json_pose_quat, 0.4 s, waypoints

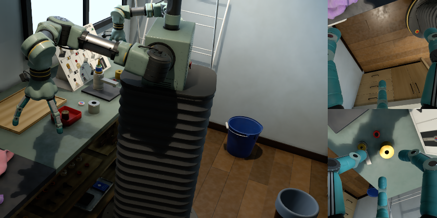R 375 -541 974, 0 0 -100, 21 -98 0, 63, tips 0 -40 147, 34 20 146, -34 20 147. L 348 492 1138, 0 0 -100, 0 -100 0, 142, tips 0 82 147, 71 -41 147, -71 -41 147. Base. Camera -110 1422 1786, 7 -86 -50, -98 -15 11
{"right": {"position": [0.375, -0.541, 0.974], "rotation": [0.002, -0.994, -0.107, -0.001], "gripper": 0.063, "thumb": [0.000, -0.040, 0.147], "index": [0.034, 0.020, 0.146], "middle": [-0.034, 0.020, 0.147]}, "left": {"position": [0.348, 0.492, 1.138], "rotation": [0.000, 1.000, 0.000, -0.001], "gripper": 0.142, "thumb": [0.000, 0.082, 0.147], "index": [0.071, -0.041, 0.147], "middle": [-0.071, -0.041, 0.147]}, "base": [0.000, 0.000, 0.000]}

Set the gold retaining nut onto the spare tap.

{"right": {"position": [0.363, -0.574, 0.885], "rotation": [-0.002, -0.979, -0.204, -0.001]}, "left": {"rotation": [0.000, 1.000, 0.000, 0.000]}}
